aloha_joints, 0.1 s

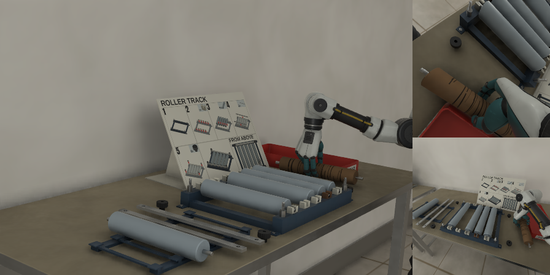R joints 27 -8 84 -4 -108 -57, 459 -199 44, -28 -47 -84, 43 72 -55, 41, tips 15 19 124, 24 75 126, 6 75 126, -10 41 57, -21 40 52. Torso joints 430. Base. Camera 727 1868 532, 5 -98 -19, -100 -6 5
[0.464, -0.138, 1.463, -0.070, -1.889, -0.996, 0.43, 0.015, 0.019, 0.124, 0.024, 0.075, 0.126, 0.006, 0.075, 0.126, -0.010, 0.041, 0.057, -0.021, 0.040, 0.052, 0.430, 0.000, 0.000, 0.000]

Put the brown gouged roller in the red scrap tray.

[0.469, -0.130, 1.497, -0.038, -1.914, -0.989, 0.28, 0.018, 0.054, 0.113, 0.022, 0.056, 0.121, 0.005, 0.056, 0.119, -0.010, 0.042, 0.056, -0.022, 0.041, 0.051, 0.430, 0.000, 0.000, 0.000]
